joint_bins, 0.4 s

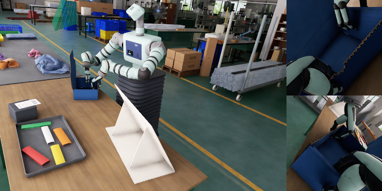R joints 28 36 -21 116 81 -91 14, 450 -134 848, 3 3 -100, 55 83 4, 25, tips 13 21 104, 18 59 105, 3 59 105. L joints 66 38 -65 105 74 -84 67, 471 25 845, -13 10 -99, -80 58 17, 0, tips 12 -33 104, 18 -43 104, 3 -43 104. Torso joints 230. Base. Camera 1300 1231 1462, -68 -61 -40, -70 71 10

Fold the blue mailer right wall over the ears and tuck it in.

126 128 130 130 129 123 129 6 128 139 125 128 120 126 128 123 127 128 128 128 128 128 128 128 0 128 128 128 128 128 128 128 128 128 128 128 128 128
